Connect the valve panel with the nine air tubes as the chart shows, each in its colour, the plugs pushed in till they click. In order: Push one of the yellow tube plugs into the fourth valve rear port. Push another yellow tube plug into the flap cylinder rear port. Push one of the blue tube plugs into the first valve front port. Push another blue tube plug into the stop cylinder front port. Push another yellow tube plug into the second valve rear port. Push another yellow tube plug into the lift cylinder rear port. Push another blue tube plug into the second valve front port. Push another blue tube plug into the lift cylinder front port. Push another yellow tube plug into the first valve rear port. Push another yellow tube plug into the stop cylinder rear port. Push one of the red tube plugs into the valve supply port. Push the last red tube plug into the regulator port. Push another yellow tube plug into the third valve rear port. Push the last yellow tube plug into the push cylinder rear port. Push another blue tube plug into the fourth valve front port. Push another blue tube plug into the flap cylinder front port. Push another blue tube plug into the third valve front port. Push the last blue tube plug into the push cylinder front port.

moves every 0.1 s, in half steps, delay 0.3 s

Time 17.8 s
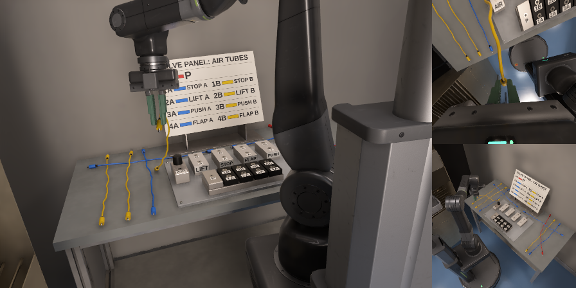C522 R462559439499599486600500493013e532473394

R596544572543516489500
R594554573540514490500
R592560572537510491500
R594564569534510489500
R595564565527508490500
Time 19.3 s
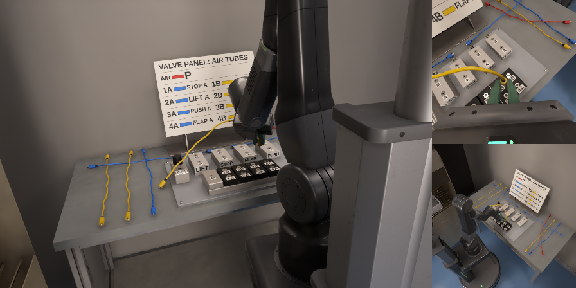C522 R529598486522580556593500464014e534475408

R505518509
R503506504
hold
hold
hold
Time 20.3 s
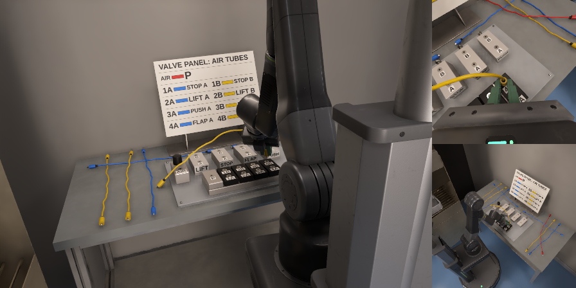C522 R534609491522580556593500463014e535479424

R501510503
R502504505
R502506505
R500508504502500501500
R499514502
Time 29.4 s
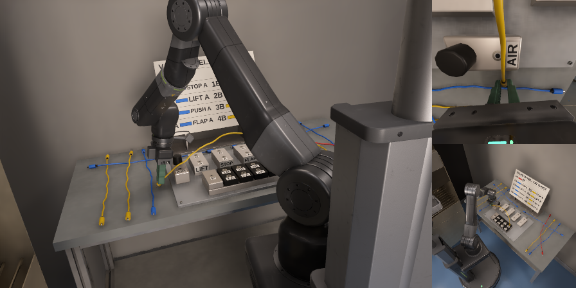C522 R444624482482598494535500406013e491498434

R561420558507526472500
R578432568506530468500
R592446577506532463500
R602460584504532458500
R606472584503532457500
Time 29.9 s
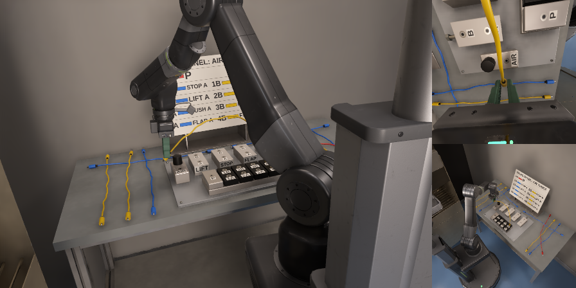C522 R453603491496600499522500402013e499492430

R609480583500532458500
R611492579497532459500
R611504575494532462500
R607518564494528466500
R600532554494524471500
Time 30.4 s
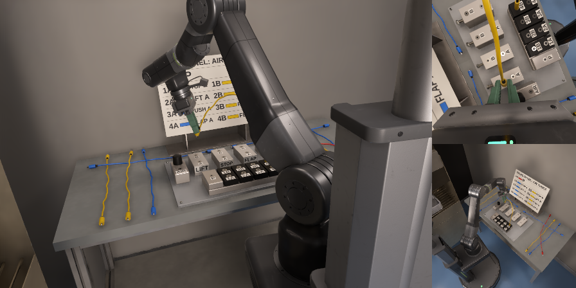C522 R479593513532595497491500400013e500497442

R584546538494518480500
R568556521495512487500
R550554506499508493500
R536548499500504496500
R521532497
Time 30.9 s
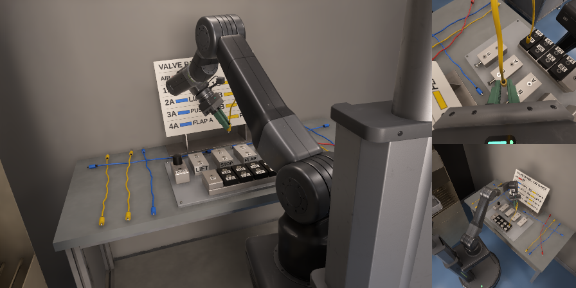C522 R505599530554582481467500406013e502513462

R510516498
R504504497
hold
hold
hold
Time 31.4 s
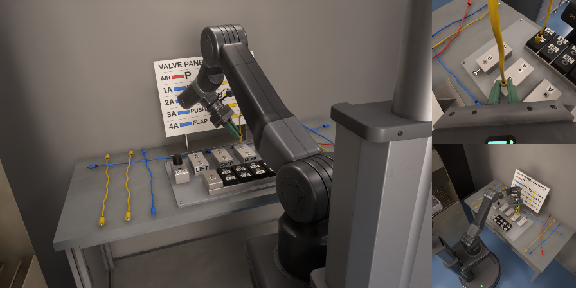C522 R514610531557579478464500407013e503518467

R503506499
R505514498
R505516498
R505512498
R508506497
R509504495
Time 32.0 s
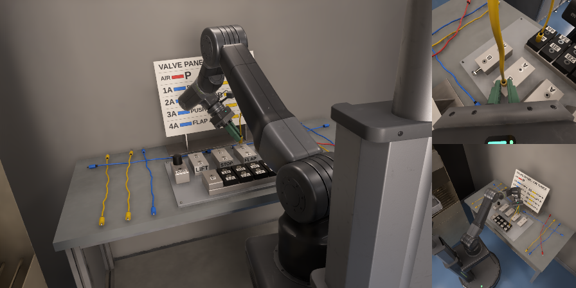C522 R514612531557579478464500407013e503519467

R508508497
R505512498
R505520498500500500500
R504526500
R504522500
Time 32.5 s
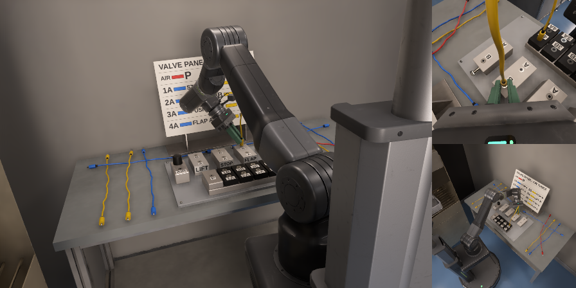C522 R515614530556580478464500407014e504519468

hold
R504510500
R504504500
R504502500
hold
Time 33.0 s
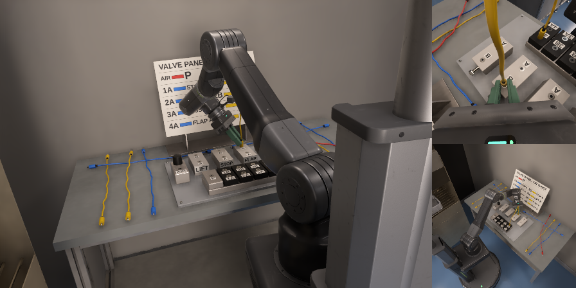C522 R515615530557579478463500407014e503521469

hold
R503502499502500501516
hold
hold
hold
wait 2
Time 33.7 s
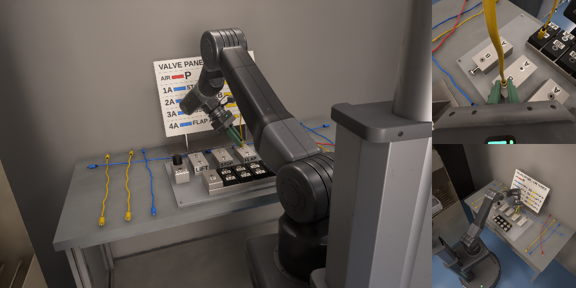C522 R515615530557579477463500407014e503520468

R500494500
R496488500
R485468504501496503500
R468442507502492505500
R453428506504484511500
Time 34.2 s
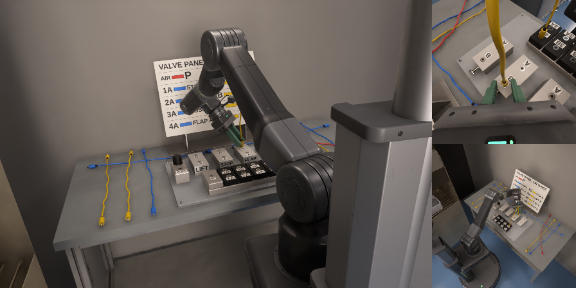C522 R515615531556580478463500407030e503520468

R441426499506474520500
R437434488505462527500
R439444475504454533500
R437458461502450538500
R432468443499448539500
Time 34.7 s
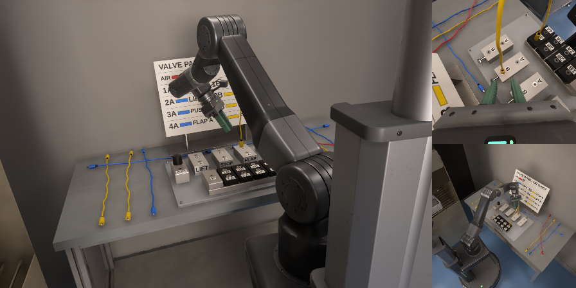C522 R503599532549586489479500402030e502512461

R430478427495446539500
R433484417490446540500
R437490413486446540500
R438498407480446537500
R440504403477446535500
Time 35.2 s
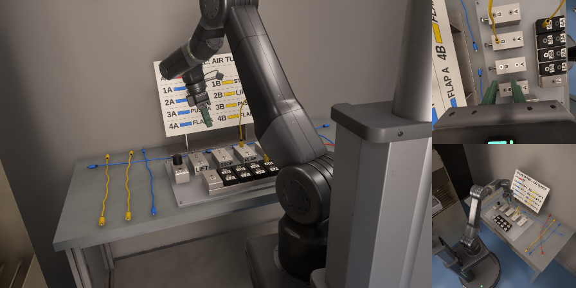C522 R486590520521598505523500403030e507493441

R442508402473444534500
R445512401469444532500
R448518400465444528500
R451524397463444522500
R452526395463444518500
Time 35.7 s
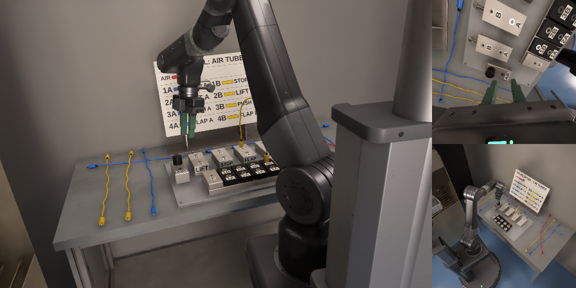C522 R468591492486598486572500431030e512486429

R454530396460444514500
R456536402459444512500
R461542409460444505500
R466548418462444502500
R473554432465450499500
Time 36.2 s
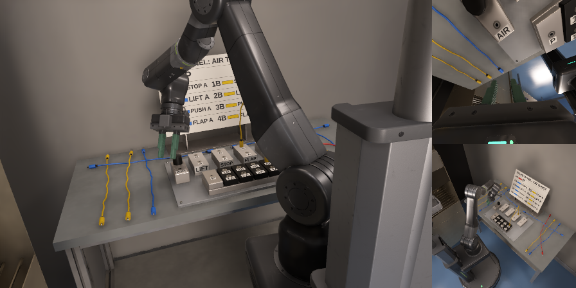C522 R454598465487584447597500477030e503491433

R481560451473460496500
R489558468482472496500
R495552482489484499500
R500540491496494500500
R502524496
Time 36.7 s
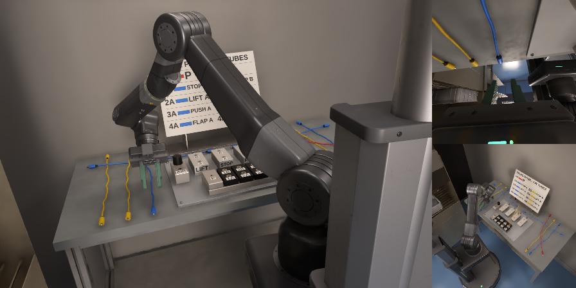C522 R446611448515565425598499519030e481509439

R504510497500500500500
hold
hold
hold
R501510498500504500500
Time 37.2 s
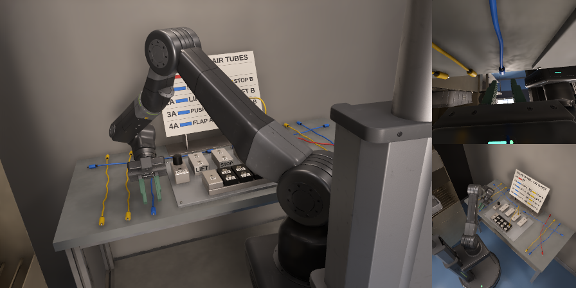C522 R446620446521560423596500526030e474517441

R500520496500506500500
R502526496500506500500
R502526496
R503520499
R503512499
hold
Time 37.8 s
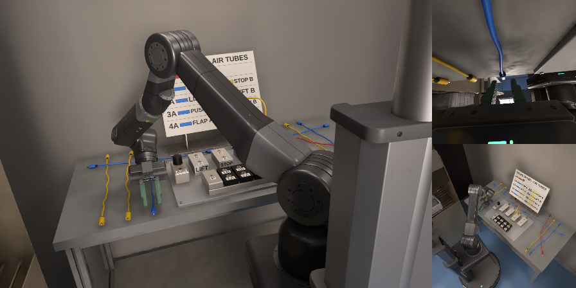C522 R445624445519560422597499523030e473519443

R501500498
hold
hold
R503498499500500500471
hold
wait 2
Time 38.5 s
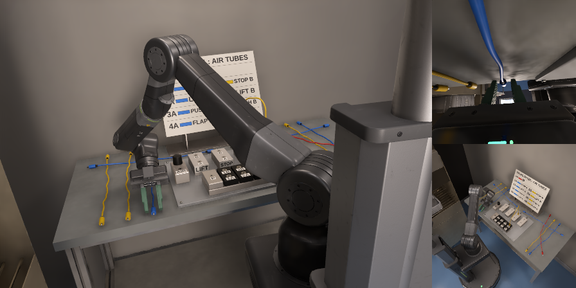C522 R445627445518560422597500523030e472521444

hold
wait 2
R501490498
R502478496502500501500
R504456491507502503500
R508434484514504504500
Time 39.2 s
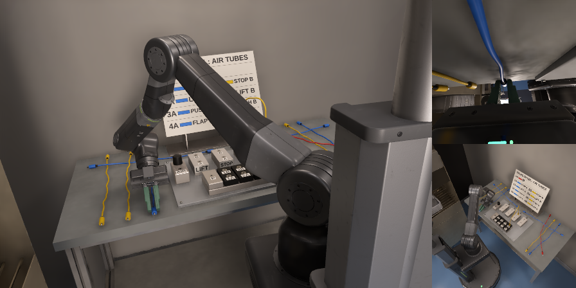C522 R445627446518560422597499523013e472521444

R509416476524504505500
R513412468534506507500
R519416465540510508500
R526424464543510507500
R531430466546510506500
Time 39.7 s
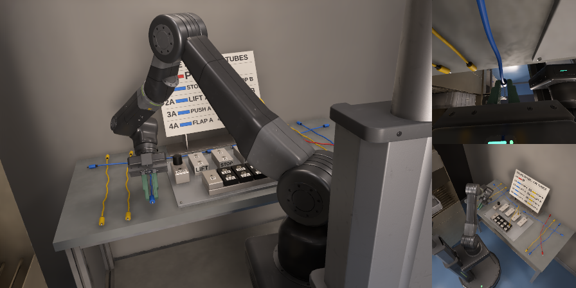C522 R446616443515566427598500520013e480506435

R539434470548510505500
R550438475550512506500
R559442484551512504500
R569448495552512502500
R574456506555514501500
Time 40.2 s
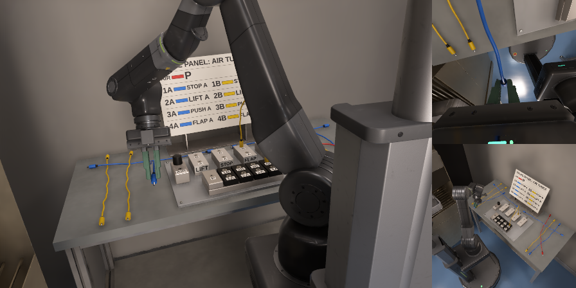C522 R453594433504592462599500511013e506481408

R579468520555514500500
R581480534554514499500
R579498553552516498500
R576516569548516496500
R572534583542516496500
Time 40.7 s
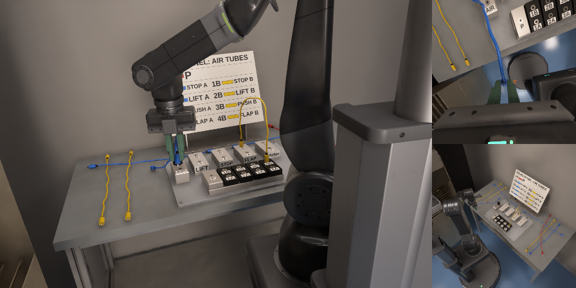C522 R472581433500599511600500498013e539473389

R567548592536516495500
R559560590529514494500
R549568583522512495500
R536574568512510497500
R527572555507506499500
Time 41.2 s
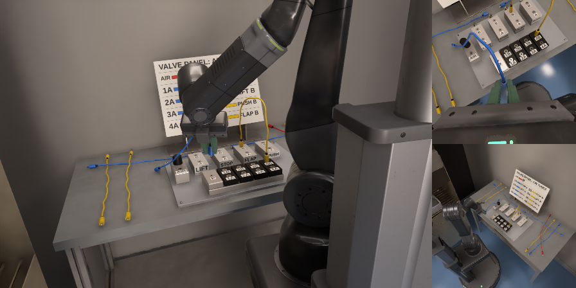C522 R492587452508586550599501484013e542473389

R521560541
R514546527503502499500
R508528517
R503514508
R503506504
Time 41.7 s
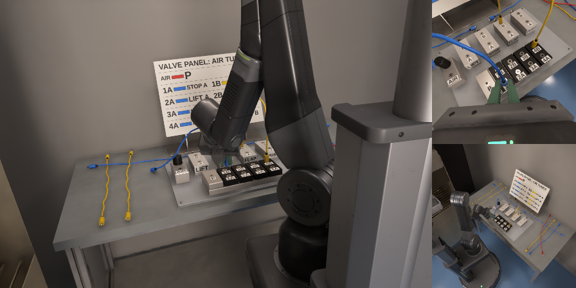C522 R501605469514580559597500477013e521477407

R502502501
hold
hold
hold
hold
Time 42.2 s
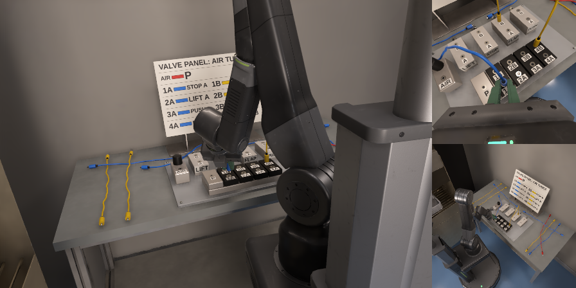C522 R502609471514579559597500476013e518479413

hold
R501500503
hold
hold
hold
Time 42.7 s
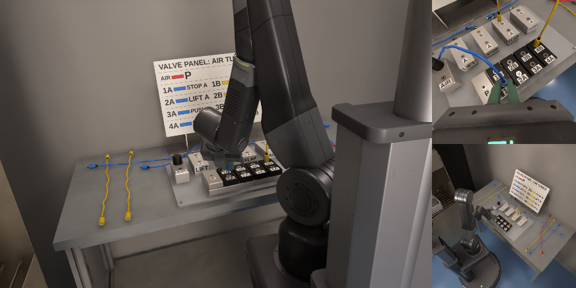C522 R501609471514579559597500476013e518479413

hold
R499508497
R498518499
R499518502
R501510503
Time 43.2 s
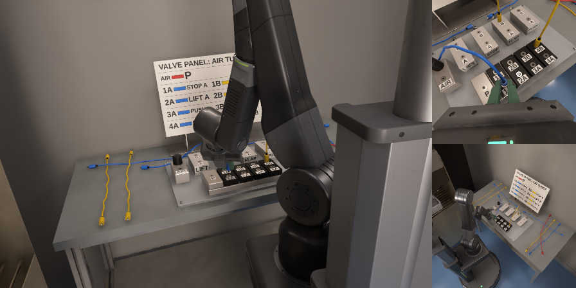C522 R501609471514579559597500476013e518479413

R502506505499500502500
R501504507
R502506505
R500512504
R499520502
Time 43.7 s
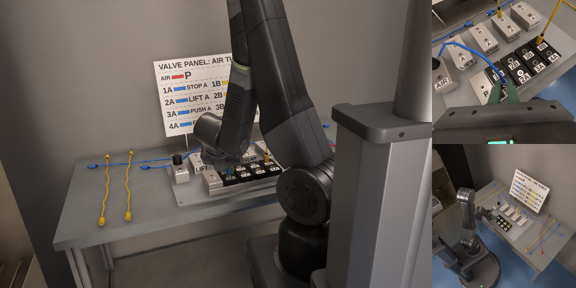C522 R501613471514580559597500476013e515481418

R498524499
R498520499
hold
R499508502
R499502502
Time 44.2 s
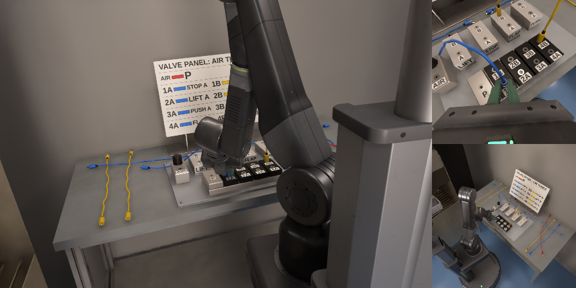C522 R501615472515578560597500476013e513482421

R499500502
hold
hold
hold
R497500501500500500517
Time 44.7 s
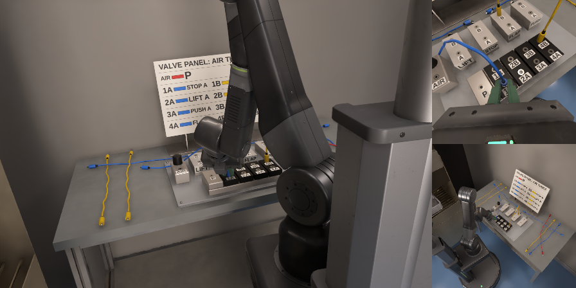C522 R501615472514579559597500476013e513482420

hold
hold
hold
R501500498499500502500
hold
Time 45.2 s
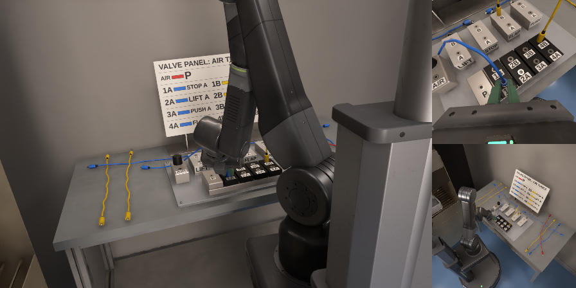C522 R501615472515579559597500476013e513482420

R501496498
R500492496
R499480488
R494462480500502500500
R489450473500506500500
